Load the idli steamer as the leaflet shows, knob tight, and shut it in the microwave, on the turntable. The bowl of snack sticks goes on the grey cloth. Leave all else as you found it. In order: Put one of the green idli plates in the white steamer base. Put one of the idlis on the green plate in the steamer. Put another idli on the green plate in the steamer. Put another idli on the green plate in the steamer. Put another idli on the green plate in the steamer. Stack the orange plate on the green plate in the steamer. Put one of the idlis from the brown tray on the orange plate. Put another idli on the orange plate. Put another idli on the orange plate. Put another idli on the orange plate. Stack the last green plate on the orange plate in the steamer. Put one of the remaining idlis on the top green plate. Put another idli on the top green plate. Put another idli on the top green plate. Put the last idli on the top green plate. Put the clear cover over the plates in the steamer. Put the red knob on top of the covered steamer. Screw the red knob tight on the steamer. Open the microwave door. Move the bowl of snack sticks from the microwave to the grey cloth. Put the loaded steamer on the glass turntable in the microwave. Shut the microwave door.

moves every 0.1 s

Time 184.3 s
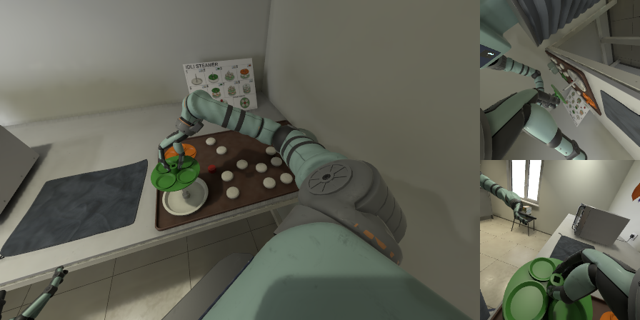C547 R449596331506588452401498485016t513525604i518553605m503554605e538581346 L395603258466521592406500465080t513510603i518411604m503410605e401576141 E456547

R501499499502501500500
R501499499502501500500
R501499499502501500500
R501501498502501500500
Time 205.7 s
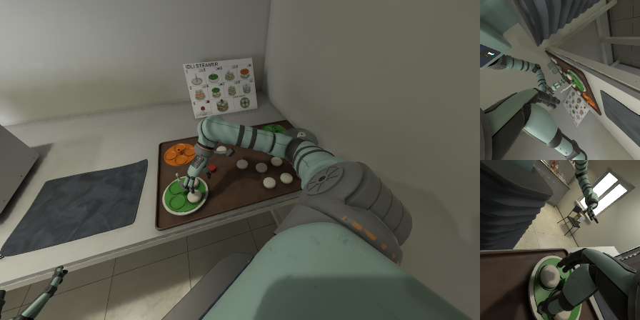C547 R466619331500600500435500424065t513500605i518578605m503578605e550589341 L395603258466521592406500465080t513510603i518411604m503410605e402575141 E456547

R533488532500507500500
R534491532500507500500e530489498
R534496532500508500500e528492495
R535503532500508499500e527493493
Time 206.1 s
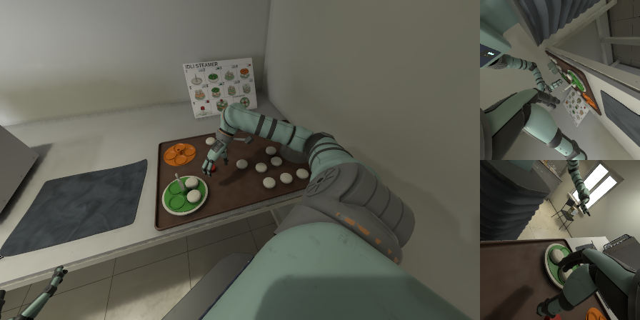C547 R482616348499600500425499433067t513499605i518579605m503579605e563583340 L395602258466521592406500465080t513510603i518411604m503410605e401575141 E456547

R536509532500507499500
R537513533500507500500
R536514533500508500500
R532513530501507499500
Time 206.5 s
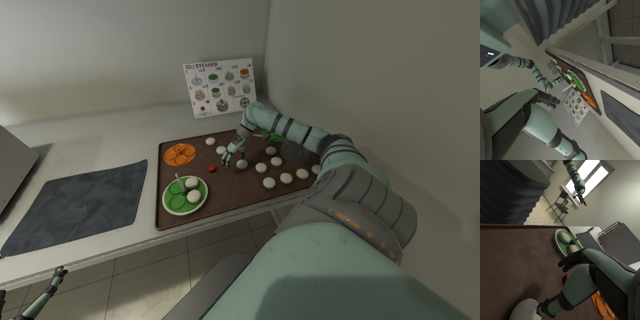C547 R498622362499600499418499442067t513499605i518579605m503579605e573582336 L395603259466521592406500465080t513510603i518411604m503410605e401576141 E456547

R526510524501506499500
R518507516500504499500
R508503508
R502501502501501500500
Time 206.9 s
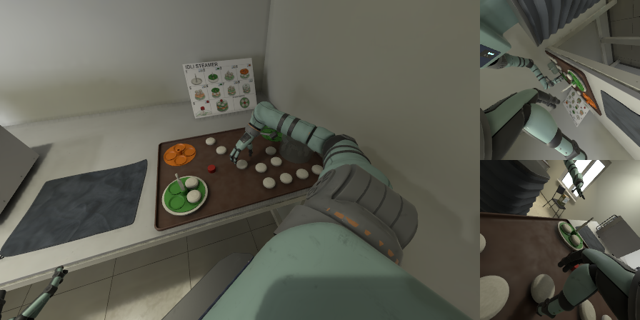C547 R504626369499600499416499446067t513499605i518579605m503579605e575582335 L395603258466521592406500465080t513510603i518411604m503410605e401576141 E456547

hold
hold
hold
R499511500
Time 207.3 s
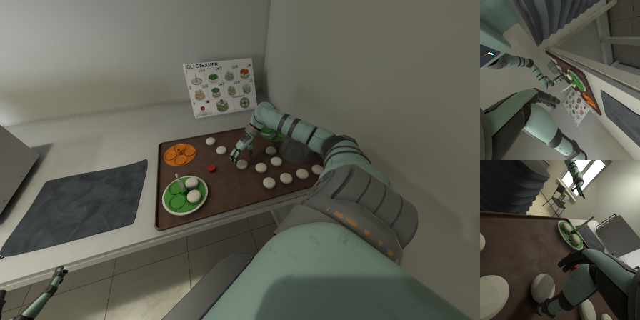C547 R504626369499600500415499447067t513499605i518579605m503579605e575582335 L395603259466521592406500465080t513510603i518411604m503410605e401576141 E456547

R498523500501500499500t500503500i500497500m500497500
R498522500i500498500m500499500
R499515500t500507500i499495500m500497500
R500507499500500500500t500501500i500499500m500499500
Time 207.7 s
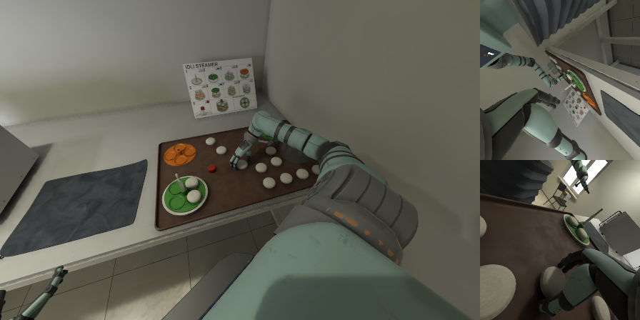C547 R503635369500600500415500447062t513502605i518577605m503577605e573587333 L395603258466521592406500465080t513510603i518411604m503410605e401575141 E456547

hold
hold
Rt500503500i500497500m500497500
Rt500509500i500491500m500491500
Rt500511500i500488500m500488500
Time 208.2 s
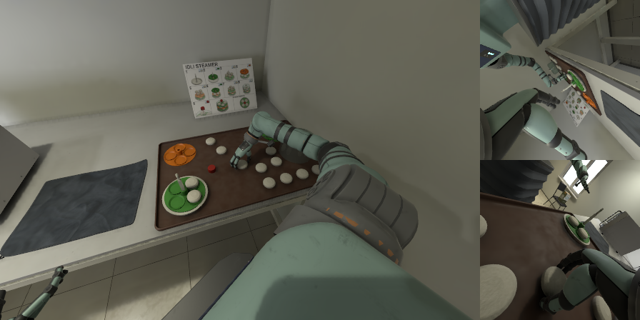C547 R503636369500600500415500447050t513508605i518570605m503571605e572587333 L395603259466521592406500465080t513510603i518411604m503410605e401576141 E456547

Rt500502500i500498500m500499500
Rt500505500i500497500m500499500
Rt500510499i499494500m500499500
Rt500512499
Rt501512498i500490499m500496499
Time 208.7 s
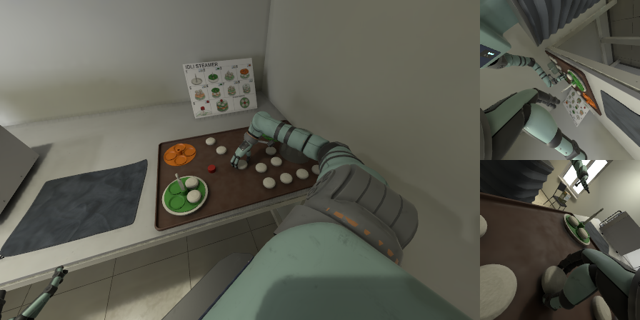C547 R503636369500600500415500447044t513511605i518568606m503568605e572587333 L395603259466521592406500465080t513510603i518411604m503410605e401576141 E456547

Rt501512498m500495499
Ri500489498
hold
R500497499
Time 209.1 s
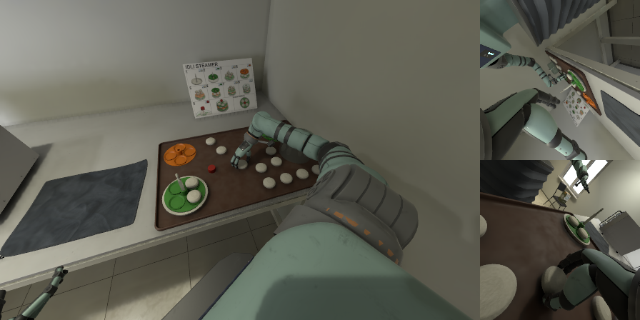C547 R503636369500600500415500447043t512511604i518567605m503567605e572587333 L395603258466521592406500465080t513510603i518411604m503410605e401575141 E456547

R499488499
R495479497500499500500
R484479493500497500500
R471482488500495500500
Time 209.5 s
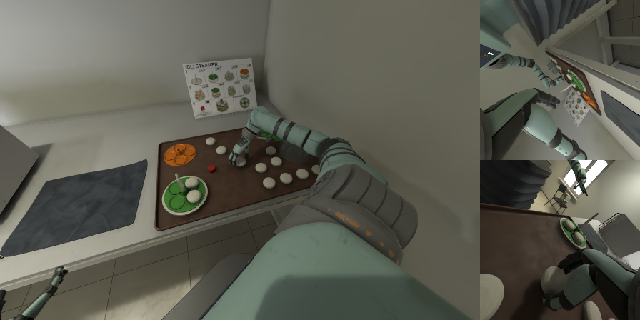C547 R501630368500600501416501446043t512511604i518567605m503566605e571584335 L395603258466521592406500465080t513510603i518411604m503410605e401576141 E456547

R461484482500493500500e475504510
R455486479500491500500
R452488478500491501500
R451490478500492501500
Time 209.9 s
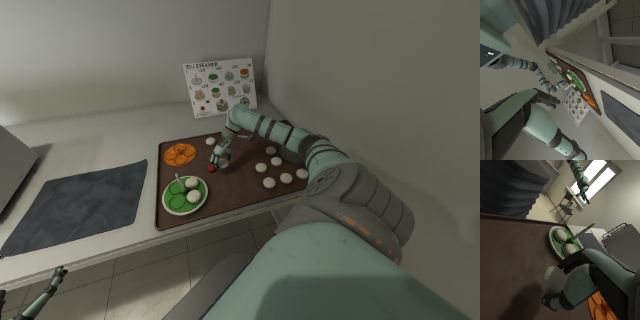C547 R483624361501600501423501436043t512511604i518567605m503566605e558586340 L395603258466521592406500465080t513510603i518411604m503410605e401575141 E456547

R451491477500492500500
R452490476500491500500
R454491477500491501500
R455493477500492501500
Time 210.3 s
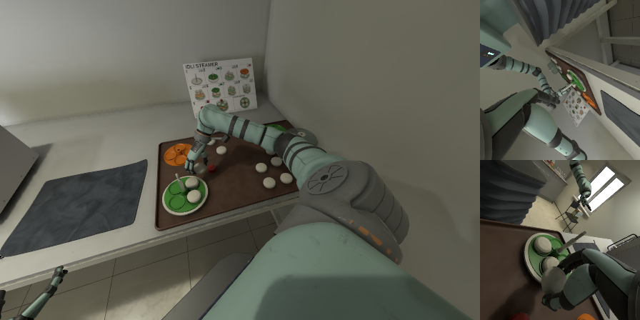C547 R459620350501600501433501425043t512511604i518567605m503566605e539586343 L395603258466521592406500465080t513510603i518411604m503410605e401575141 E456547

R457495476500492501500
R460498475500492501500
R470503475500493501500t502514499i499491499m501498500
R481507478500495501500
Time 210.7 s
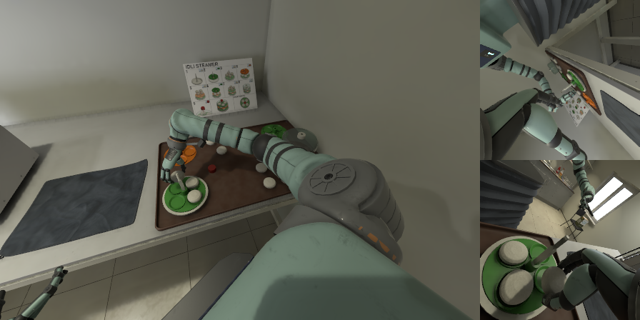C547 R441621339501600500443501418043t513511604i518567605m503566605e521586341 L395603258466521592406500465080t513510603i518411604m503410605e402575141 E456547

R491505486500497501500
R499501495
R502499499
R502499500
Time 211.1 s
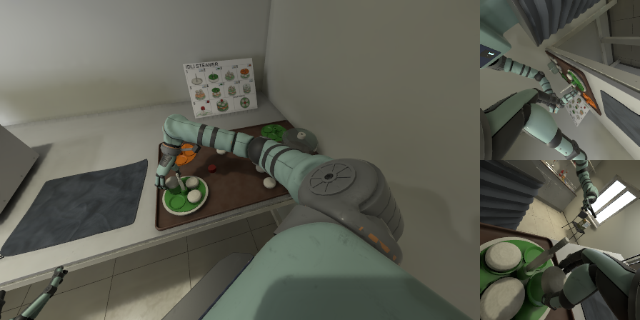C547 R439622335500600500445500416043t513511605i518567605m504567605e519587340 L395603258466521592406500465080t513510603i518411604m503410605e402575141 E456547

hold
hold
R502507500e499507496
R503514501
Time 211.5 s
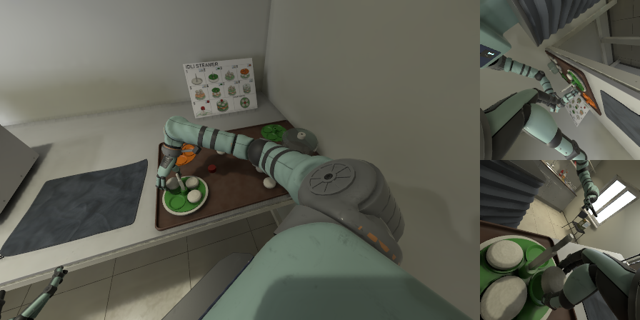C547 R439625335500600500445500416043t513511605i518567605m504567605e519588339 L395603258466521592406500465080t513510603i518411604m503410605e402575141 E456547

R503512501
R502508500t501510499i500493500
R501505499t500503500i500498500m500499500
Rt500499500i500501500m500501500
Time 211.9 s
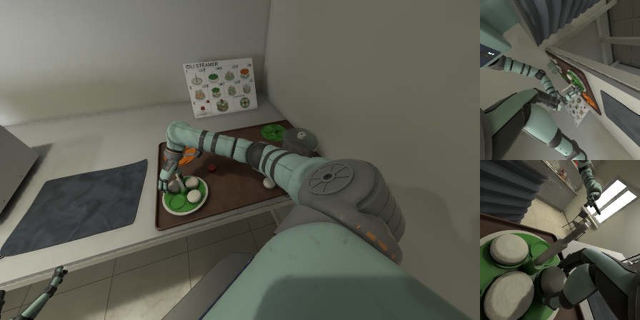C547 R439629335500600500445500416044t513511605i518568606m504567605e519591337 L395602258466521592406500465080t513510603i518411604m503410605e401575141 E456547

R501500500t500499500
R501499500t500498500i500502500m500502500
Rt500498500i500502500m500503500
Rt500494500i500505500m500506500
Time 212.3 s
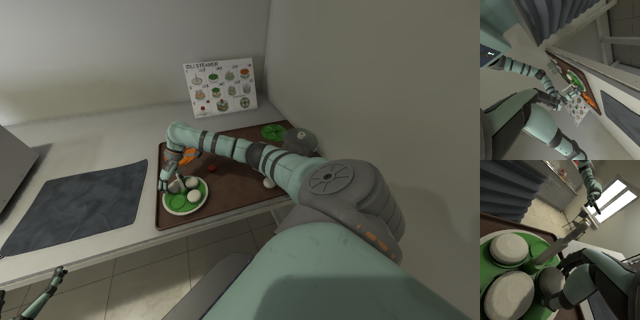C547 R439629336500600500445500416049t513508605i518571605m503570605e519591337 L395603258466521592406500465080t513510603i518411604m503410605e402575141 E456547

Rt500494500i500505500m500506500
Rm500505500
hold
R502499500
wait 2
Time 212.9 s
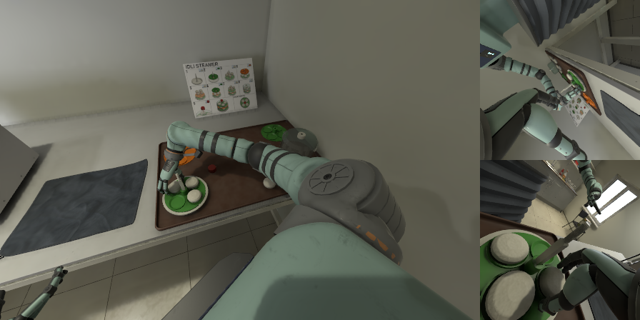C547 R439629336500600500445500416060t513503605i518575605m503576605e519591337 L395603258466521592406500465080t513510603i518411604m503410605e402575141 E456547

R501489500
R501482500
R502487500
hold
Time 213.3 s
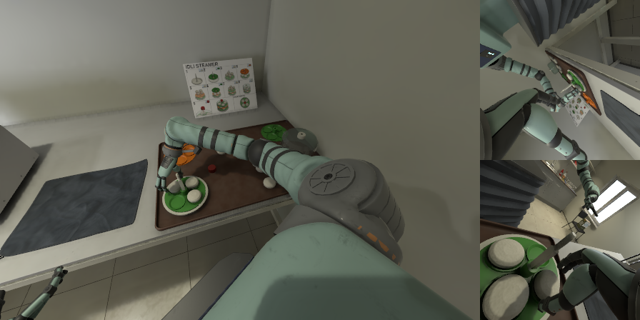C547 R439624336500600500445500416060t513503605i518575605m503576605e519589339 L395603258466521592406500465080t513510603i518411604m503410605e402575141 E456547

hold
hold
R505492507500502500500
R511486517501505501500t500497500i499504500m500504500
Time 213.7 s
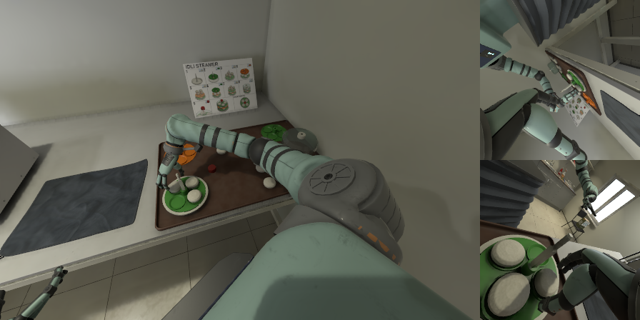C547 R440622338500600501443501418060t513503605i518575605m503576605e520588340 L395603258466521592406500465080t513510603i518411604m503410605e402575141 E456547

R519485529501509502500t500496500i499505500
R526487540501512502500i500504500
R529490544502514502500
R529492545502515502500
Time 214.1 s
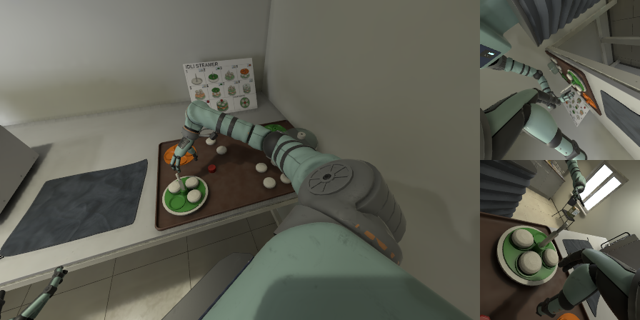C547 R451618356497600503428500430068t513499605i518580606m503579605e531585343 L395602258466521592406500465080t513510603i518411604m503410605e401575141 E456547

R528493545502514502500
R528495543503514502500
R530500541503515502500
R532506539503515501500
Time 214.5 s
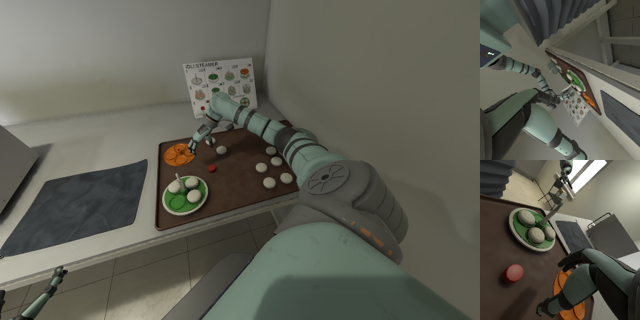C547 R464617375495600507415500448068t513499605i518580606m503579605e541582345 L395602258466521592406500465080t513510603i518411604m503410605e401575141 E456547

R533512537503514501500e518506496
R533517536503514501500
R528515530503512501500
R521511522503509501500
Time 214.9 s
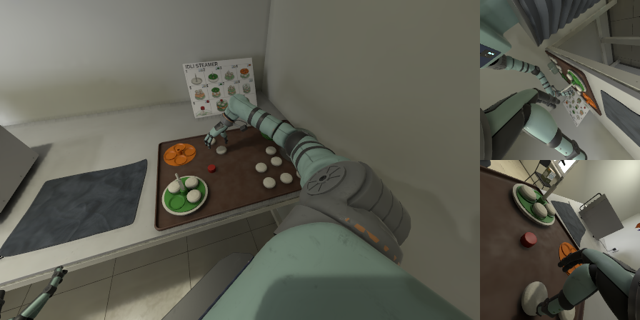C547 R476624390495599512406500465068t513499605i518580606m503579605e548585343 L395602258466521592406500465080t513510603i518411604m503410605e401575141 E456547

R512507512502506500500
R504502503
R501500499
hold
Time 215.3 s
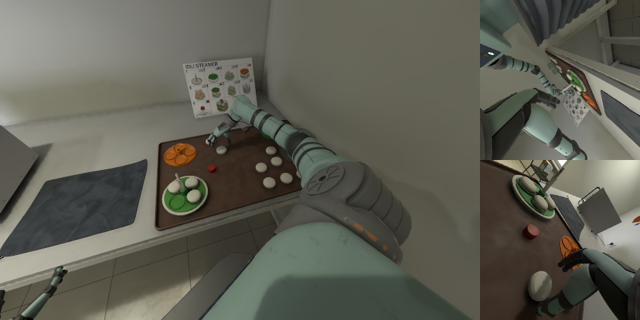C547 R478626392496599513405500469068t513499605i518580606m503579605e550585342 L395602258466521592406500465080t513510603i518411604m503410605e401575141 E456547

R500499499
hold
R501501499
R501511499
R501521499500501501500t500502500i500498500m500497500
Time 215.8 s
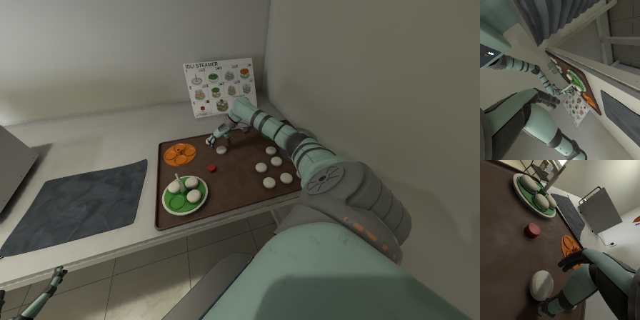C547 R478628392496599513405500469068t513499605i518580606m503579605e549586342 L395602258466521592406500465080t513510603i518411604m503410605e401575141 E456547

R501520498t500501500i500499500m500499500
R502513498t500505500i500497500m500498500
R501506499t499503500m500498500
Rt500503500
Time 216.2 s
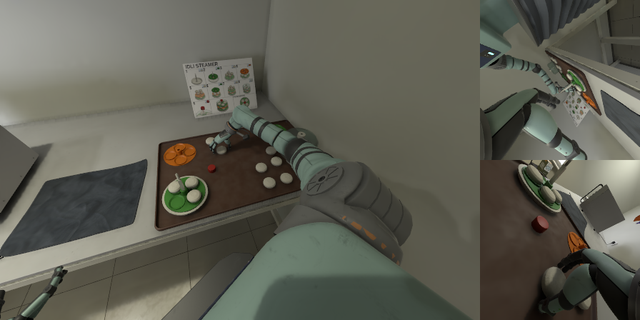C547 R479635392495599513405499470063t513502605i518577606m503578605e548589340 L395602258466521592406500465080t513510603i518411604m503410605e401575141 E456547

Rt499500500
Rt500502500i500498500m500499500
Rt500501500i500499500m500498500
Rt500506500i500493500m500492500
Rt500510500i500489500m500488500
Rt500510500i500489500m500493500
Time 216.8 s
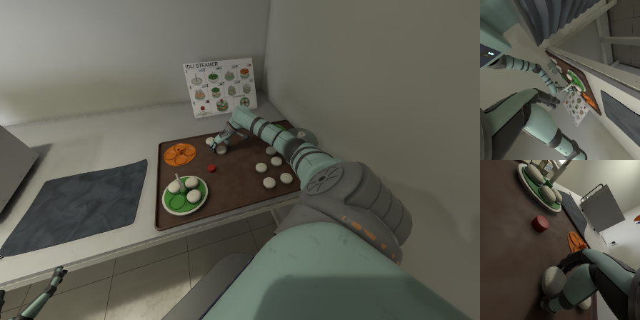C547 R479635392495599513405500470053t513506605i518572606m503571605e548589340 L395602258466521592406500465080t513510603i518411604m503410605e401575141 E456547

Rt500503500i500496500m500495500
Rt500501500i500499500m500500499
Rt500506499i499496499m500498499
Rt501512499i499493499m500497499
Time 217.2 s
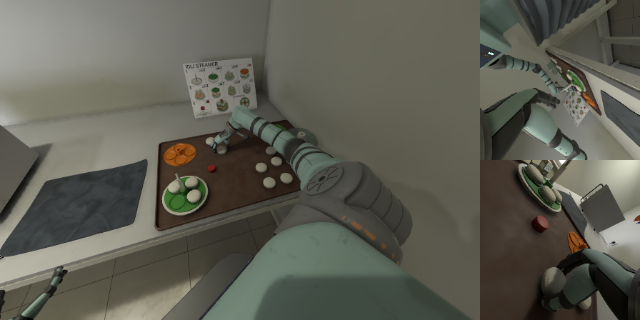C547 R479635392495599513405500470046t513509605i518568606m503567605e548589340 L395602258466521592406500465080t513510603i518411604m503410605e401575141 E456547

hold
Rt501513498i500491499m500495499
hold
hold
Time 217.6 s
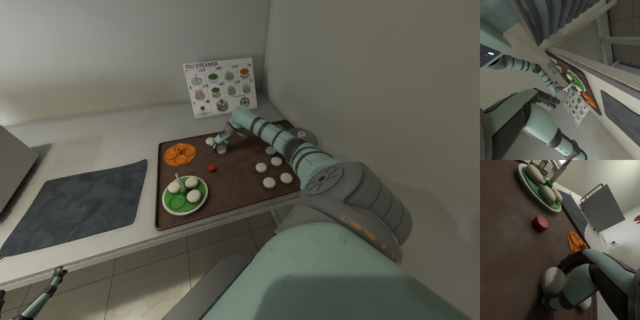C547 R479635392495599513405500470044t513510604i518567605m503566605e548589340 L395602258466521592406500465080t513510603i518411604m503410605e401575141 E456547

Rt500512499
hold
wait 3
R500498499
hold
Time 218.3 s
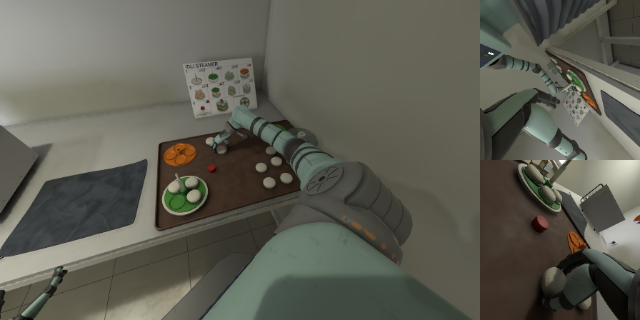C547 R478635392495599513405500470044t513510605i518567605m503566605e548589340 L395602258466521592406500465080t513510603i518411604m503410605e401575141 E456547

hold
hold
R500489497
R497480494500501500500
R488478484500503500500
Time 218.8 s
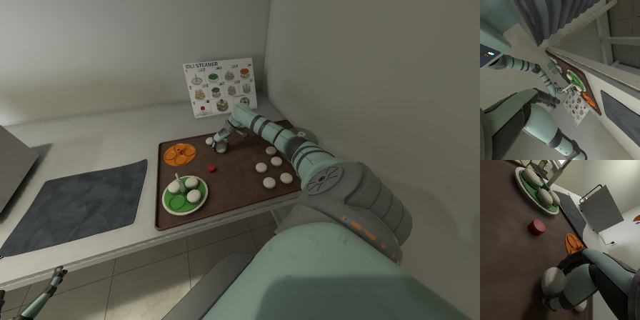C547 R478631391496599513405500470044t513510605i518567605m503566605e550588341 L395602258466521592406500465080t513510603i518411604m503410605e401575141 E456547

R479480474500506500500
R471484468500508500500
R466487464499509501500
R464489462499509501500
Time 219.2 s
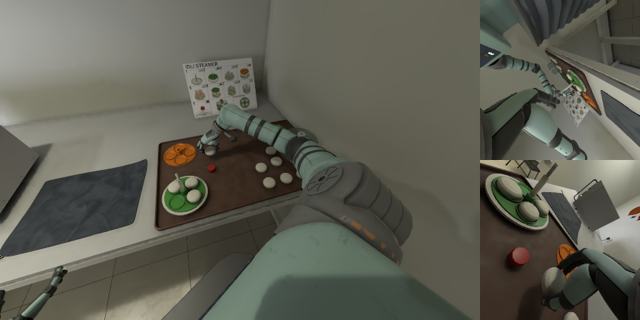C547 R465624378497599514402500482044t513510605i518567605m503566605e550588341 L395602258466521592406500465080t513510603i518411604m503410605e401575141 E456547

R465491461500509500500
R465491462500509500500e481507498
R465491462500510501500e475508497
R464490463499510501500e471506497
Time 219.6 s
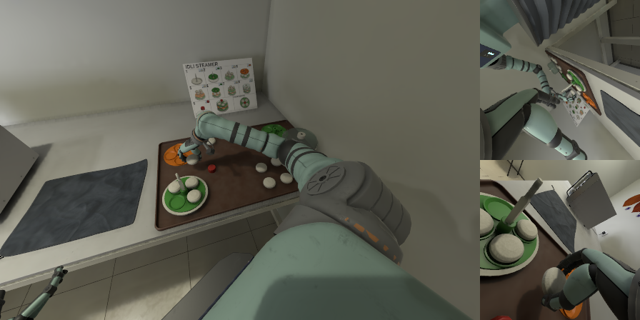C547 R449621361500599514400500496044t513510605i518567605m503566605e542591340 L395602258466521592406500465080t513510603i518411604m503410605e401575141 E456547

R464489463499509501500e467504497
R468489463500509501500e468504496
R474490462500510500500e471505494
R487494461500510500500
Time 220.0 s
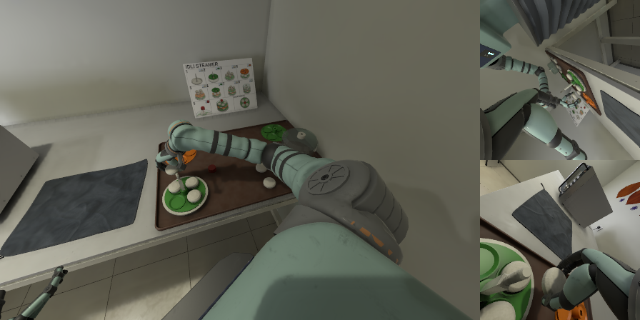C547 R435617345502599514401500511044t513510605i518567605m503566605e528593338 L395603258466521592406500465080t513510603i518411604m503410605e402575141 E456547

R501498460500509501500
R515503458500509501500
R525507459500509500500
R524508467499508500500
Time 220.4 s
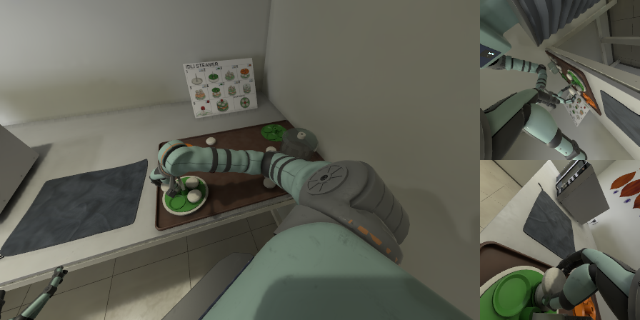C547 R439619326503599514403499525043t513510605i518567605m503566605e529599334 L395602258466521592406500465080t513510603i518411604m503410605e402575141 E456547

R517508476499506500500
R509506488500503499500
R503503497
R501501500
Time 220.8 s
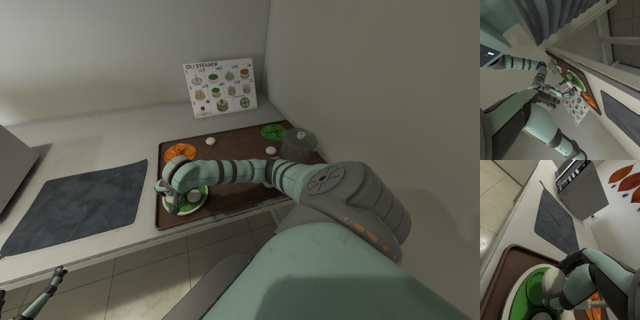C547 R443621320503599514405499531043t513510605i518567605m503566605e530602332 L395602259466521592406500465080t513510603i518411604m503410605e401575141 E456547

hold
R502499500500501500500
hold
hold
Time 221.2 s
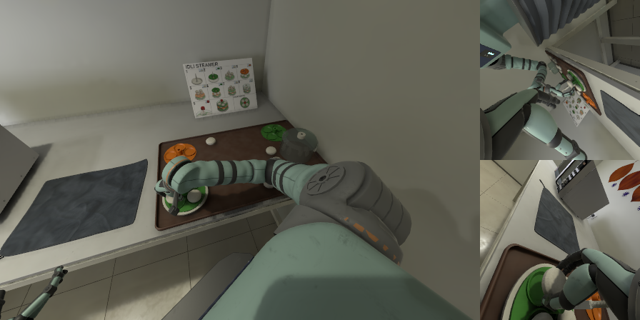C547 R443622320504599514405499532043t513510605i518567605m503566605e530602331 L395602258466521592406500465080t513510603i518411604m503410605e401575141 E456547

hold
hold
R501498501
hold
R502499500
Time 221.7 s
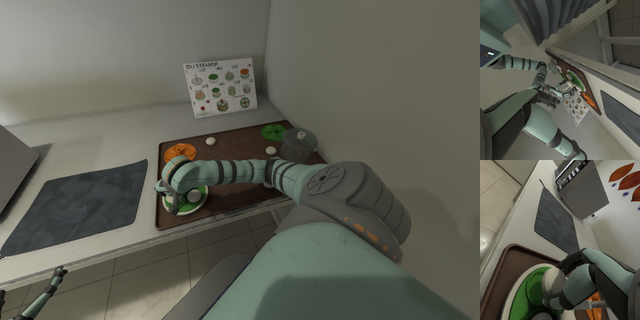C547 R443622320504599514405500532043t513510605i518567605m503566605e530602331 L395603259466521592406500465080t513510603i518411604m503410605e401575141 E456547

hold
hold
hold
R502508501
R503516502
